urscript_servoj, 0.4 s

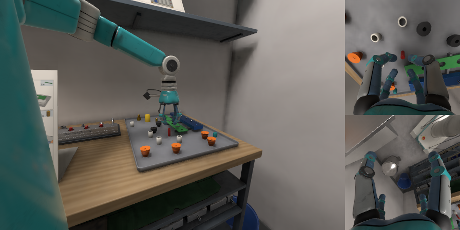R joints 86 54 -69 103 -83 92 158, 448 -181 1047, 0 0 -100, 0 100 0, 126, tips 0 -73 123, 72 0 123, 0 72 123, -72 0 123. L joints 89 83 -106 90 106 -65 -57, 463 478 954, 1 0 -100, -23 97 0, 36, tips 0 25 123, 25 0 123, 0 -25 123, -25 0 124. Torso joints 476. Base. Head 50 15. Camera 137 71 1118, 62 74 -26, 77 -64 0
servoj([1.4933, 0.9344, -1.2053, 1.8047, -1.4532, 1.6132, 2.7538]) # right
rq_move(0) # right
set_thumb([0.000, -0.073, 0.123]) # right
set_index([0.072, 0.000, 0.123]) # right
set_middle([0.000, 0.072, 0.123]) # right
set_ring([-0.072, 0.000, 0.123]) # right
servoj([1.5519, 1.4414, -1.8524, 1.5779, 1.8504, -1.1327, -0.9995]) # left
rq_move(183) # left
set_thumb([0.000, 0.025, 0.123]) # left
set_index([0.025, 0.000, 0.123]) # left
set_middle([0.000, -0.025, 0.123]) # left
set_ring([-0.025, 0.000, 0.124]) # left
set_torso([0.476])
set_base([0.000, 0.000, 0.0000])
set_head([0.8715, 0.2620])

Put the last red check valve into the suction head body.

servoj([1.4946, 0.9349, -1.2042, 1.8044, -1.4515, 1.6146, 2.7536]) # right
servoj([1.5507, 1.4246, -1.9007, 1.5726, 1.8554, -1.0800, -1.0021]) # left
rq_move(204) # left
set_thumb([0.000, 0.020, 0.123]) # left
set_index([0.021, 0.000, 0.123]) # left
set_middle([0.000, -0.020, 0.123]) # left
set_ring([-0.019, 0.000, 0.124]) # left
set_torso([0.475])
set_base([0.000, 0.000, 0.0001])
